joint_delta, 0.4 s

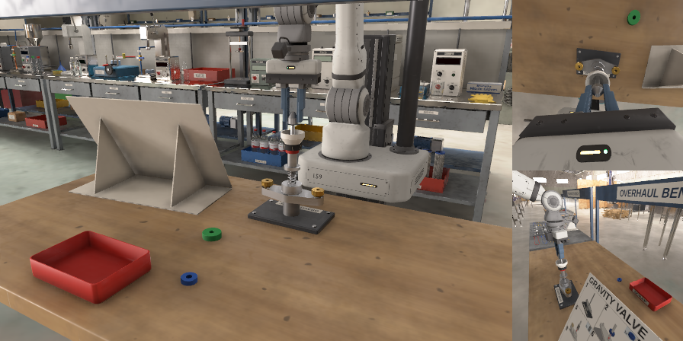R joints -2 2 116 0 61 -11, 457 14 246, 0 0 -100, 22 -98 0, 20. Torso joints 505. Base. Camera 1275 421 420, -81 -50 -31, -52 85 -1

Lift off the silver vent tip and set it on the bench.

R500499501501501001494 B500500500
